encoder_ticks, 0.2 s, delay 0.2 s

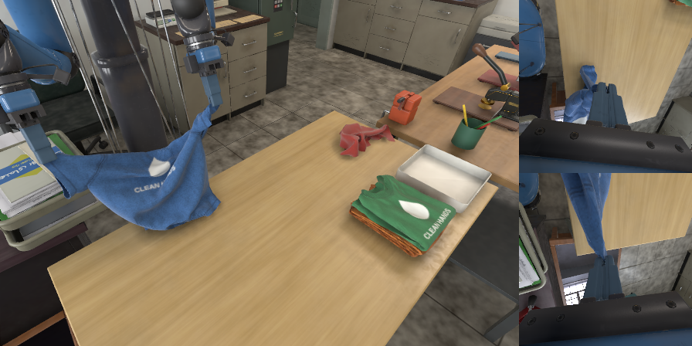R joints 22 -13 139 8 -105 57, 382 -301 286, 38 0 -93, 90 25 36, 3. L joints -31 -9 135 -11 -107 -64, 386 80 287, 37 -1 -93, 93 -1 37, 3. Torso joints 836. Base. Camera 998 -245 650, -59 45 -66, 60 80 0
2294,1899,3626,2140,857,2699,3,1691,1949,3584,1919,833,1316,3,836,0,0,2048

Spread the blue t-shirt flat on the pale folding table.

2291,1899,3626,2138,857,2701,4,1693,1948,3585,1920,834,1314,0,836,0,0,2048
